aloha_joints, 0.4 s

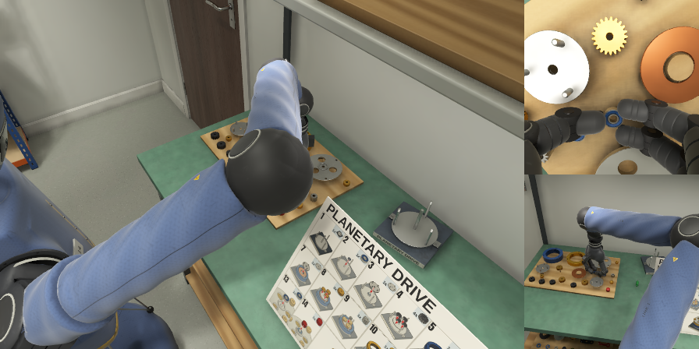R joints 132 22 -122 101 -69 35 104, 758 -83 22, 0 0 -100, 49 87 0, 10, tips 0 -17 158, 15 15 160, -15 15 160. Torso joints 341. Base. Camera 293 -747 844, 34 62 -71, 87 -49 -2
[2.308, 0.382, -2.134, 1.755, -1.202, 0.615, 1.810, 0.07, 0.000, -0.017, 0.158, 0.015, 0.015, 0.160, -0.015, 0.015, 0.160, 0.341, 0.000, 0.000, 0.000]

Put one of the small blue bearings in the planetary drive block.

[2.338, 0.387, -2.142, 1.737, -1.221, 0.640, 1.802, 0.00, 0.000, -0.014, 0.156, 0.015, 0.010, 0.158, -0.015, 0.011, 0.158, 0.340, 0.000, 0.000, 0.000]
